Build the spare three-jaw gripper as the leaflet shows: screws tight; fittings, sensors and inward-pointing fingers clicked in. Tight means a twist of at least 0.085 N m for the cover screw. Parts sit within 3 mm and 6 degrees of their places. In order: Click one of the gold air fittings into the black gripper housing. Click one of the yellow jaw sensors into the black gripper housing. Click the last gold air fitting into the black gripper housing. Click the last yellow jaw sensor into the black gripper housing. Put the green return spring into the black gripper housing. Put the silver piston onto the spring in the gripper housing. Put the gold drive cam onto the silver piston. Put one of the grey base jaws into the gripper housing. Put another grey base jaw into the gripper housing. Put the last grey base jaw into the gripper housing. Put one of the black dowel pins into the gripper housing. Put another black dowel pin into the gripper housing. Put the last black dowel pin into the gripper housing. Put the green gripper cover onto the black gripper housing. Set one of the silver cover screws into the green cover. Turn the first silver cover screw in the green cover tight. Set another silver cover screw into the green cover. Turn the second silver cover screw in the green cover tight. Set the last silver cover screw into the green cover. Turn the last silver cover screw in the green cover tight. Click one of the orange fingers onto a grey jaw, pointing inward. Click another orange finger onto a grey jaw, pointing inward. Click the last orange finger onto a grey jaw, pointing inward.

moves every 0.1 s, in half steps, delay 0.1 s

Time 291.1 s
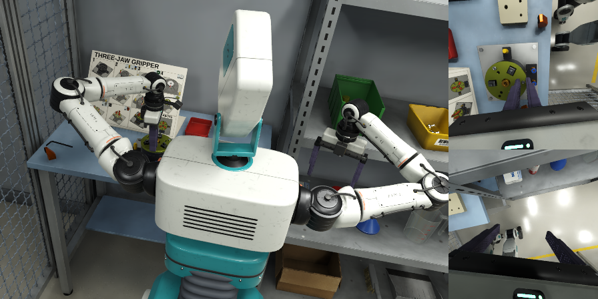C536 R612702498500600499588500453128e657659442 L461724548500600501508501400015e407647495

L500500500500482500500
hold
L500500500500500500500
hold
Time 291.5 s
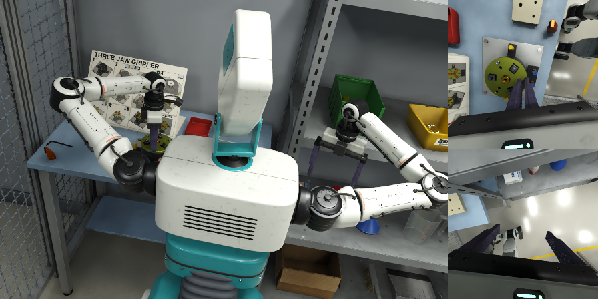C536 R612702498500600499588500453128e657659442 L461724548500600501516501401007e407647495

hold
hold
L500500500500548500500
L500500500500594500500
L500500500500610500500e499504502
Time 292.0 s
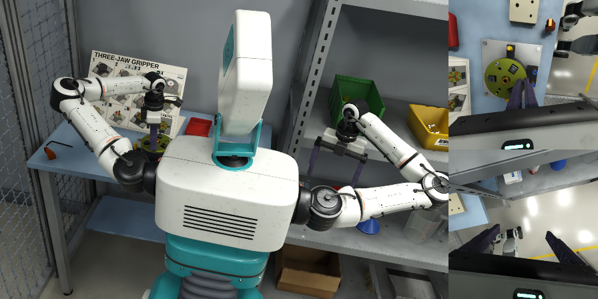C536 R612702498500600499588500453128e657659442 L461724548500600501491501400007e406648496

L501502498500612500500
L501502498500614500500
L501502498500614500500
L501502498500612500500e498504499
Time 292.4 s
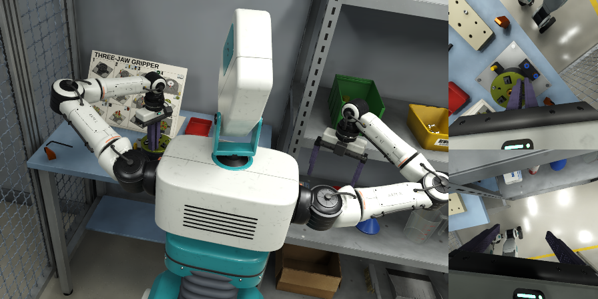C536 R612702498500600499588500453128e657659442 L461724548501600500420501440007e406650496

L501502498500612500500
L501502498500614500500
L501502498500614500500
L501502498500612500500e498500499
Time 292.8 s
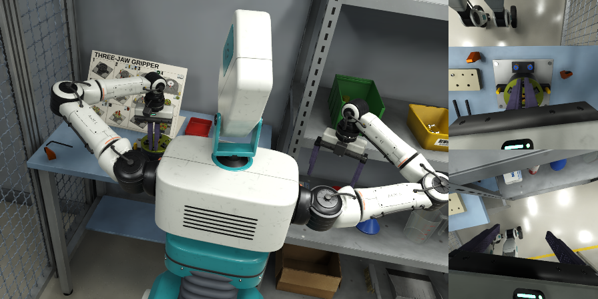C536 R612702498500600499588500453128e657659442 L461724547501600500402500521007e406651496

L501502498500612500500
L501502498500614500500
L500502500498614499500
L500502500499612502500
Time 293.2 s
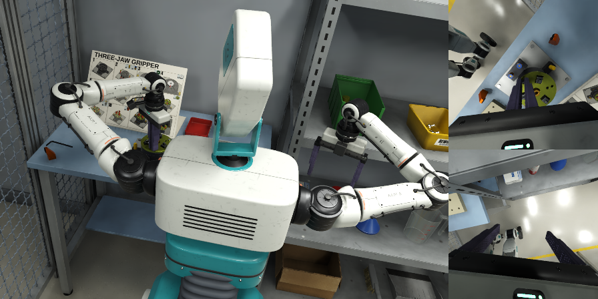C536 R612702498500600499588500453128e657659442 L461724547500600500451500587007e405652496

L501502498500612500500e500500500
L500502500500612500500
L500502500500612500500
L500502500500614500500
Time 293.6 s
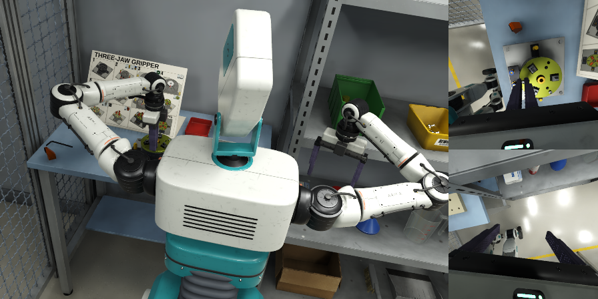C536 R612702498500600499588500453128e657659442 L460724547500600500533500594007e405653496

L500502500500614500500
L500502500500614500500e502500501
L500500500500486500500
hold
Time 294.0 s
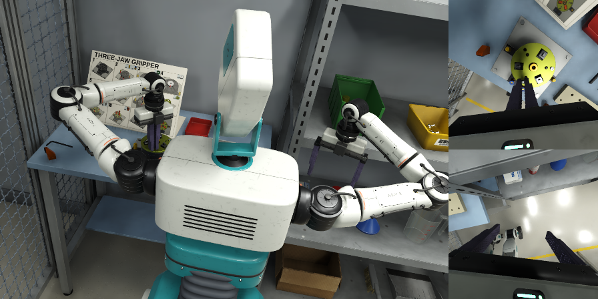C536 R612702498500600499588500453128e657659442 L460724547500600500588500547008e405654496

hold
hold
hold
L499500502500548500500
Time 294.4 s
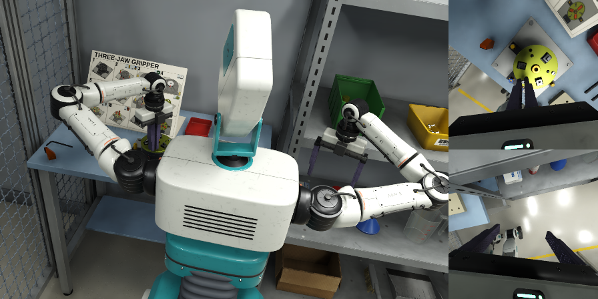C536 R612702498500600499588500453128e657659442 L460724547500600500572500569007e405654496

L499500502500598500500
L498500499500618500500
L498500499500618500500
L498500499500618500500e498502499
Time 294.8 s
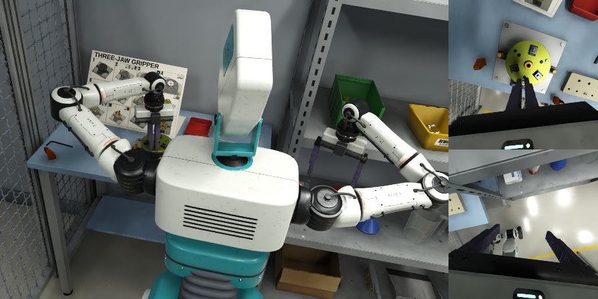C536 R612702498500600499588500453128e657659442 L460724547500600500600500508008e405656496

L498500499500610500500
L500500500500568500500
L500500500502526501500
hold
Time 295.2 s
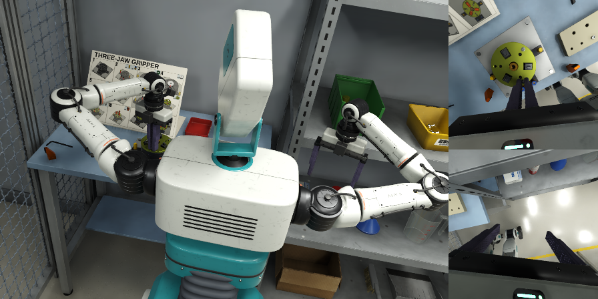C536 R612702498500600499588500453128e657659442 L460724548500600500585500448008e405656496

hold
L500500500498500499515
L500500500500500500508
hold
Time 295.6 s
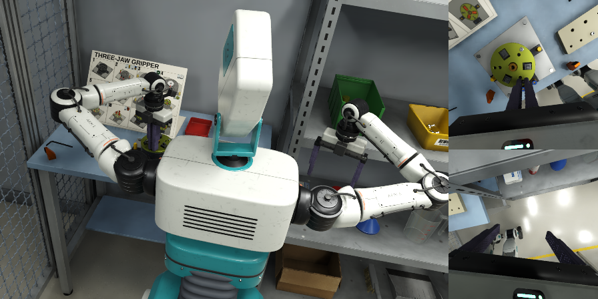C536 R612702498500600499588500453128e657659442 L460724548500600500585500447010e405656496

hold
hold
hold
L500496500
L500480500500494500500
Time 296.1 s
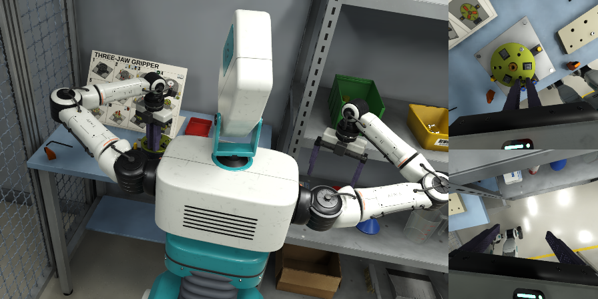C536 R612702498500600499588500453128e657659442 L460724548499600501585501447016e405656496

L504464501500484500510
L524460497500458500500
L546464495500430500500e526472519
L572480490498414499500e539470531
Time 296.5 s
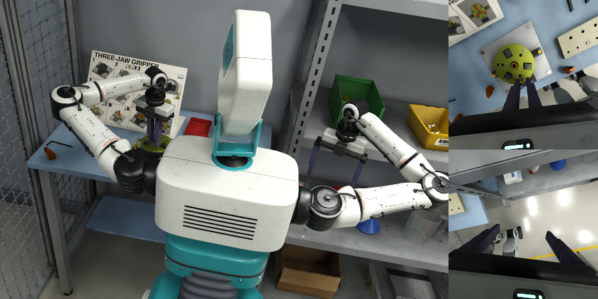C536 R612702498500600499588500453128e657659442 L463717547500600501595501468026e408652498

L588496488498410499500
L593518487500410500500
L590532487500408500500
L590534490498408499500e560492538
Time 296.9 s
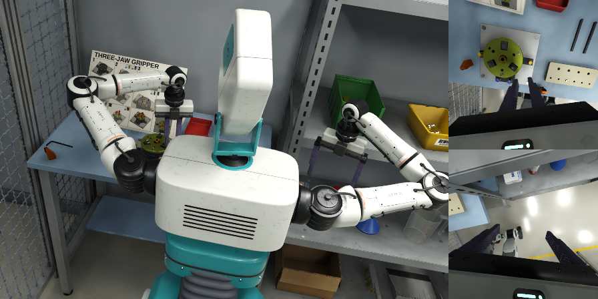C536 R612702498500600499588500453128e657659442 L482718544499600500594501534026e420648507

L590530492500408497500e567488536
L590530492501408498500e571490534
L590530490501408498500e574496531
L591530488501408498500e576498528
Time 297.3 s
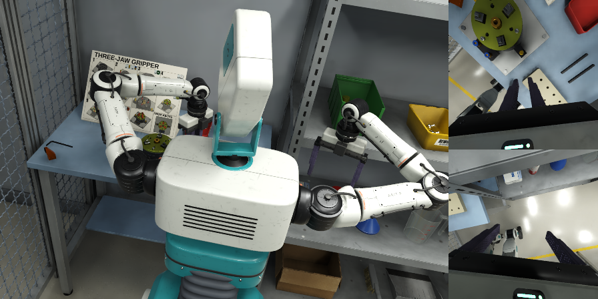C536 R612702498500600499588500453128e657659442 L502725541499600499551501586026e436646515

L590532487500408497500e577500523
L578534488500412497500
L562538489500420500500
L535536493500440500500
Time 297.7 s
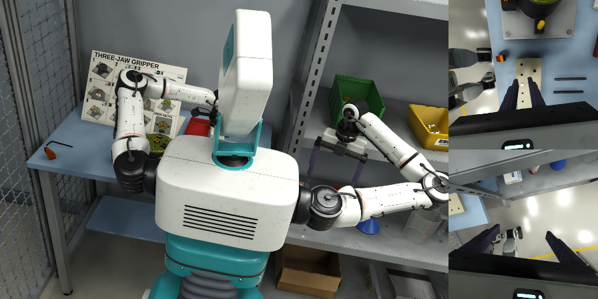C536 R612702498500600499588500453128e657659442 L520732538500600499486501599026e452647519

L513528498501460498500
L502514501501480498500
hold
hold
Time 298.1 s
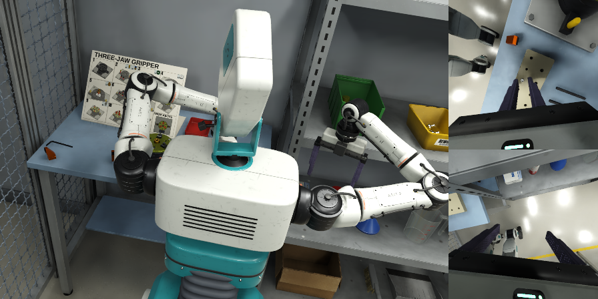C536 R612702498500600499588500453128e657659442 L523737538500600499461501592026e454648520

hold
hold
L498512499
L500522497
L500518497
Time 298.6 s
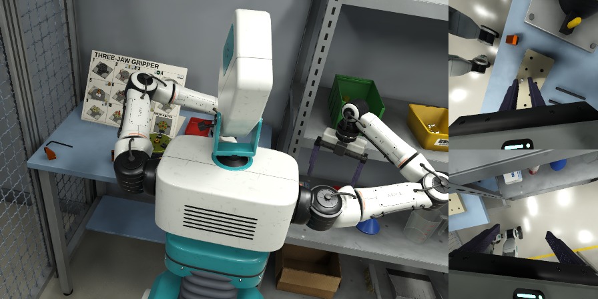C536 R612702498500600499588500453128e657659442 L523739538500600499462501592026e454650520

L500506497501500498500
hold
hold
hold
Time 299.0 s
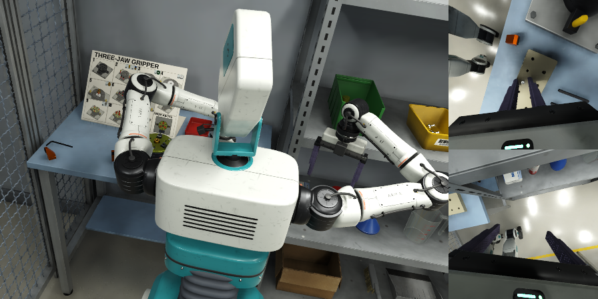C536 R612702498500600499588500453128e657659442 L523740537501600500462501592026e453650520

L502500501500500500474
hold
L500500500
hold
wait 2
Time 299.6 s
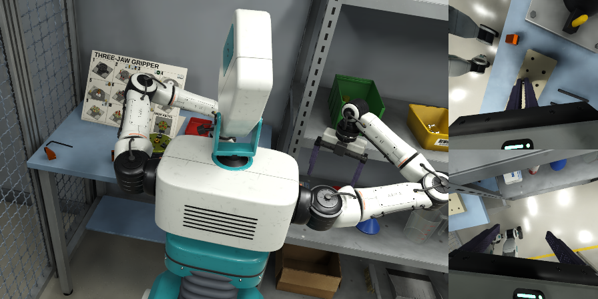C536 R612702498500600499588500453128e657659442 L523740537501600500462501592007e453650520

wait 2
L500480500
L499460502500494500500
L490446505499468502500
L475442511499438502500e482460485
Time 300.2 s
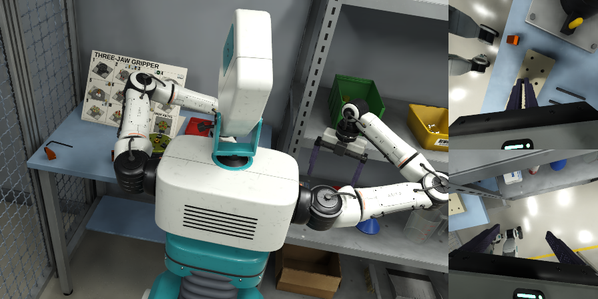C536 R612702498500600499588500453128e657659442 L523734538501600500457501590007e452646519

L450450518500418500500e460460479
L427464525500410500500e443470478
L418468532498408499500e441478477
L418468535499408502500
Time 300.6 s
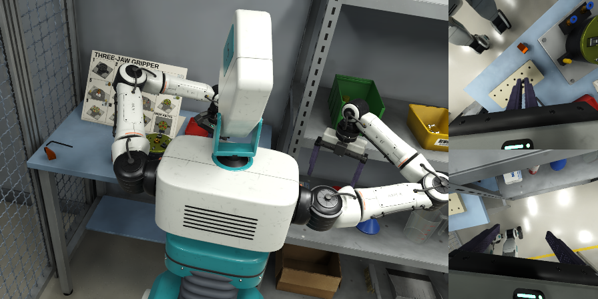C536 R612702498500600499588500453128e657659442 L511724543501600500413501549007e441639514

L420468532499408502500
L419468531499408502500
L419470531500408500500
L420470529499408502500e464482472
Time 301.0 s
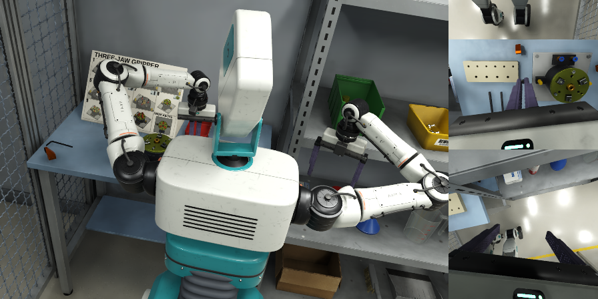C536 R612702498500600499588500453128e657659442 L494717550502600500402502481007e430636508

L422472531499408502500e469482474
L420474532500408503500e466498479
L418482532500408503500e462514483
L415492533500408500500
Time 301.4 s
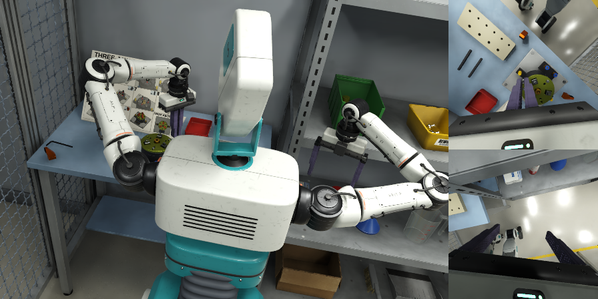C536 R612702498500600499588500453128e657659442 L476712558501600501437501422007e422636503

L415500536500408500500e469522490
L418508535499410502500
L432522531499414502500e482530500
L448532524500422503500e484530500
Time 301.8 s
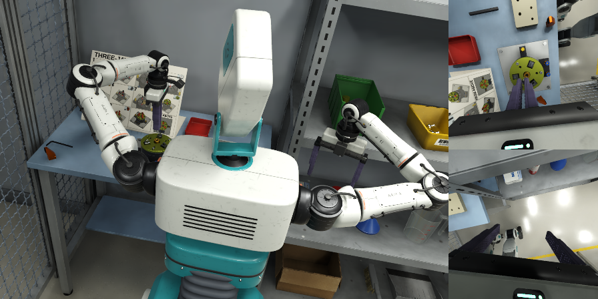C536 R612702498500600499588500453128e657659442 L458712565501600500501500400007e416641502

L471538512502442501500e492520504
L490534502502466501500
L500520500500486500500
hold
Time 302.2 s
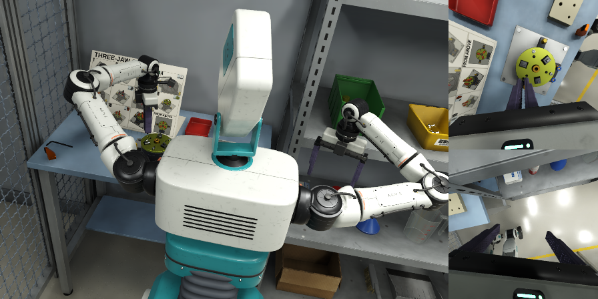C536 R612702498500600499588500453128e657659442 L452720568500600501538501407007e415644502

L502500501500500500500
hold
hold
hold
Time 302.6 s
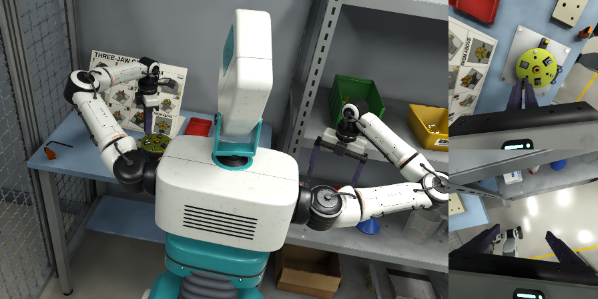C536 R612702498500600499588500453128e657659442 L452720568500600501538501408007e415644502

hold
L500502500
L500504500
L500506500
hold
L500504500
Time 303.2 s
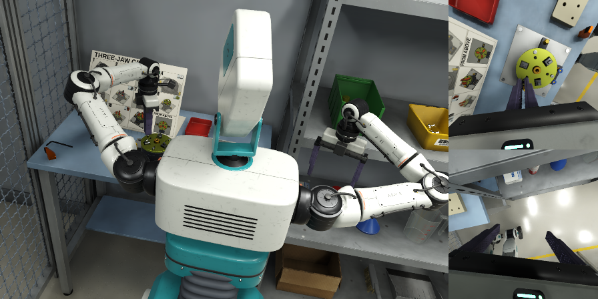C536 R612702498500600499588500453128e657659442 L452721568500600501538501408007e415644502

L500506500
L498508499
L497508500
L500508500
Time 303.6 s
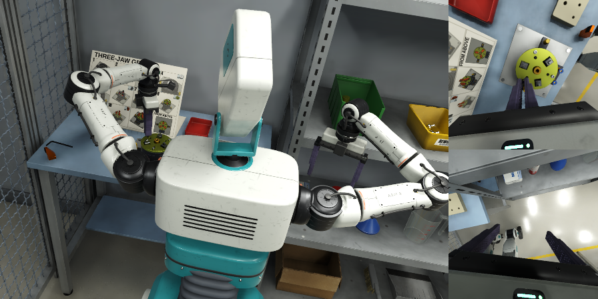C536 R612702498500600499588500453128e657659442 L452722568500600501538501408007e415645502

L500508500
hold
L500502500
hold
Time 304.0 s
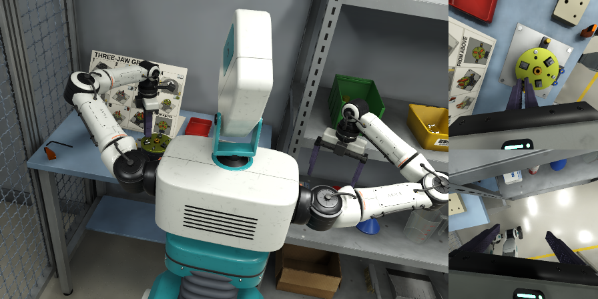C536 R612702498500600499588500453128e657659442 L452723568500600501538501408007e415645502

hold
L500502500500550500500
L500502500500600500500
L500502500500618500500
L500502500500618500500
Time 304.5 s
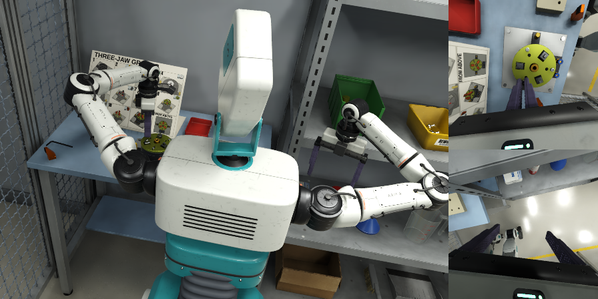C536 R612702498500600499588500453128e657659442 L452723568500600501492501400007e414647503

L502502501500618500500e499508502
L500502500500620500500
L500502500500620500500
L500502500500618500500e497508500
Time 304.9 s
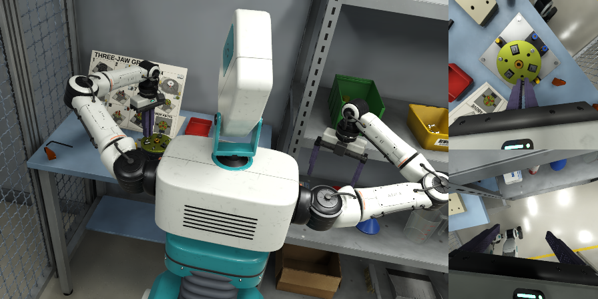C536 R612702498500600499588500453128e657659442 L453723567501600500417501445007e414649503

L501504498500618500500
L500504500500620500500
L500504500500620500500e498502499
L498504499500618500500
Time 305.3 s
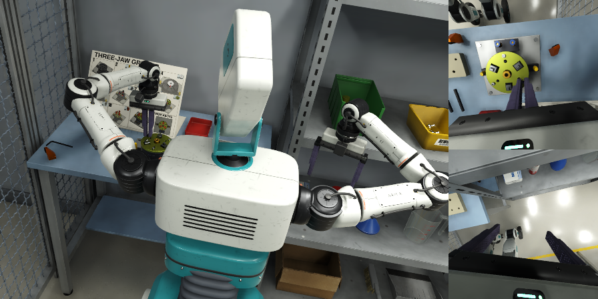C536 R612702498500600499588500453128e657659442 L453723567501600500405501530007e413651503

L500504497500618500500
L500504497500620500500
L500504497500620500500
L500504497499618502500
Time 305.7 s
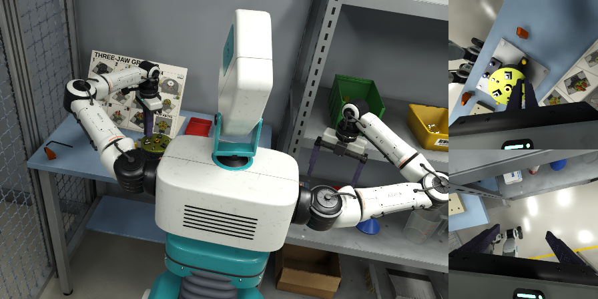C536 R612702498500600499588500453128e657659442 L453723566501600500464500593007e412653503

L498504499499618502500e500502500
L498504499500620500500
L498504499500620500500
L498504499500618500500
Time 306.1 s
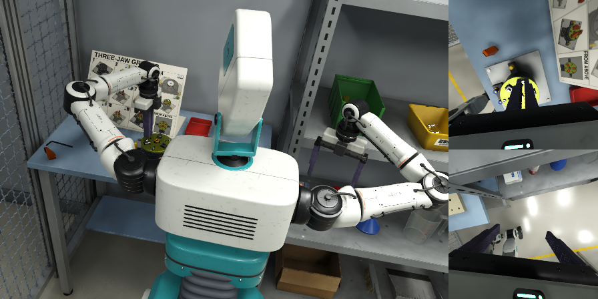C536 R612702498500600499588500453128e657659442 L452723566500600500551500586007e412654503

L498504499500618500500e498502499
L497504500500620500500
L497504500500620503500
L497504500502608501514
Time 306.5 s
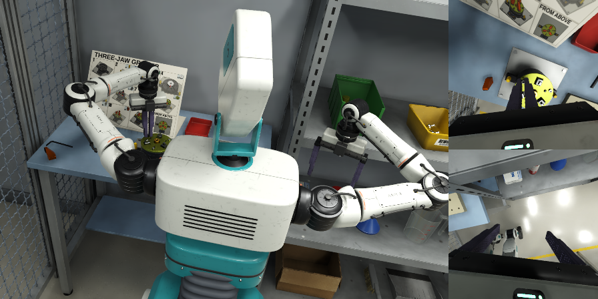C536 R612702498500600499588500453128e657659442 L452723567500600500599500514007e412655503

L497504500500556500508
L497504500500496500500
L497502500499440502500
L502498501500402500500e503488500
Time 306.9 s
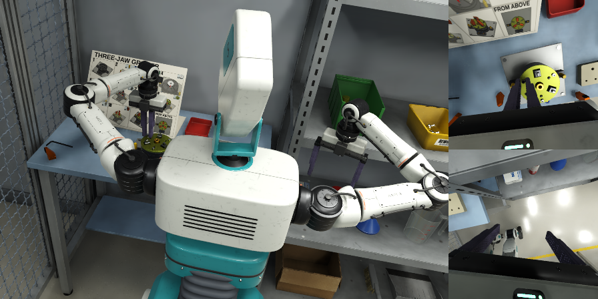C536 R612702498500600499588500453128e657659442 L451724567500600500599500489015e412656503

L504496501500386500500
L503498500500382500500
L500500500500382500500
L497500500500382500500
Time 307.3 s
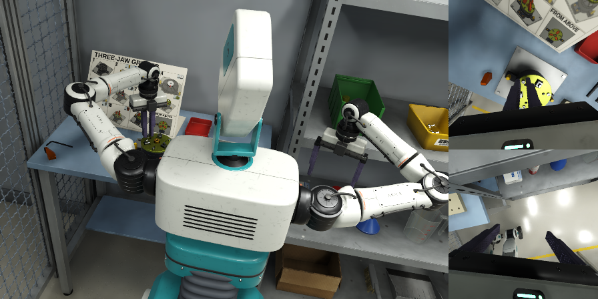C536 R612702498500600499588500453128e657659442 L452724566500600500574501567015e412654503

L500500500500382500500e501490498
L500500500500382500500
L500500500500384500500
L500502500500384500500
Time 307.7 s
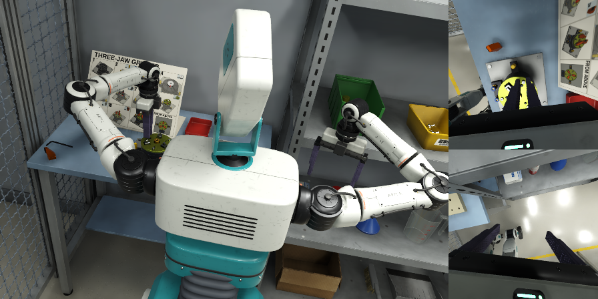C536 R612702498500600499588500453128e657659442 L452724566500600499495501600015e412653503

L500500500501382498500e501490498
L500498500501382498500
L500498500500382500500
L500500500500382500500
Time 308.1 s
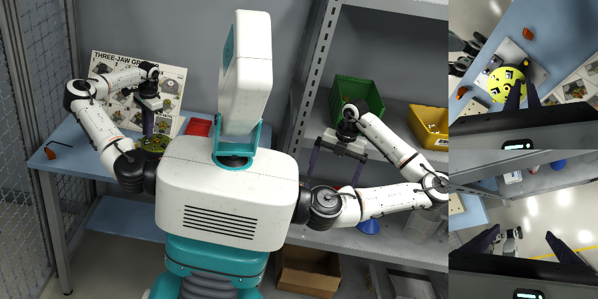C536 R612702498500600499588500453128e657659442 L453723566501600500419501559015e413651503

L500502500500384500500e503490500
L500500500500384500500
L502500501500382500500
L502500501500388500484
